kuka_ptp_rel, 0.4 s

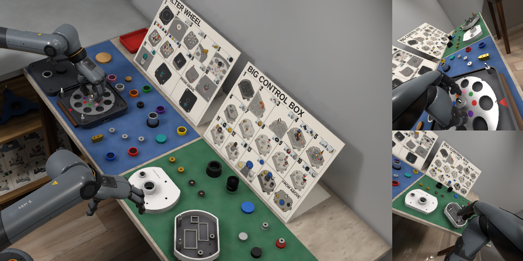R joints 72 121 -59 120 -77 60 -156, 465 -317 1073, 0 0 -100, 100 0 0, 96, tips 17 -13 122, 29 106 123, 6 107 125, -18 107 121. L joints 19 79 -16 119 88 -60 -9, 537 280 908, 0 0 -100, -70 71 0, 23, tips 17 -19 123, 26 -74 125, 6 -44 75, -13 -40 66. Torso joints 577. Base. Camera 291 -1117 2180, 30 64 -71, 93 -35 8

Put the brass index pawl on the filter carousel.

L: PTP_REL {A1 1.47, A2 1.16, A3 1.88, A4 0.36, A5 2.29, A6 -2.16, A7 0.79}
L: GRIP(22.5)
